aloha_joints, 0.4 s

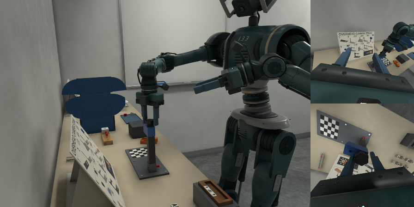R joints 80 6 -85 68 79 -89 28, 518 10 230, 1 0 -100, -55 84 -1, 47. L joints -15 55 27 133 -102 47 -9, 442 286 403, 81 -50 -30, -53 -85 0, 65. Torso joints 504. Base. Camera 802 963 526, -30 -93 -22, -95 31 -3
[-0.253, 0.956, 0.463, 2.327, -1.783, 0.814, -0.150, 0.59, 1.389, 0.109, -1.487, 1.187, 1.373, -1.561, 0.489, 0.42, 0.504, 0.000, 0.000, 0.000]

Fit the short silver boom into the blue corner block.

[-0.254, 0.955, 0.465, 2.328, -1.783, 0.815, -0.150, 0.59, 1.408, 0.112, -1.471, 1.194, 1.384, -1.586, 0.500, 0.48, 0.505, 0.000, 0.000, 0.000]
